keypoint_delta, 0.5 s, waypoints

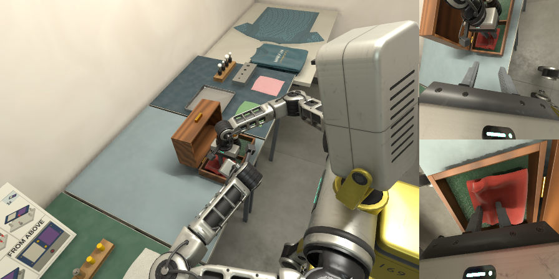R 13 882 673, 0 100 0, -89 0 46, 30. L 28 715 499, -17 79 59, 79 47 -40, 44. Base. Camera 910, -5 73 68, 100 6 0

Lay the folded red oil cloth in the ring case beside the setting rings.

R503502498509500497497500503 L500500500503502499496498502
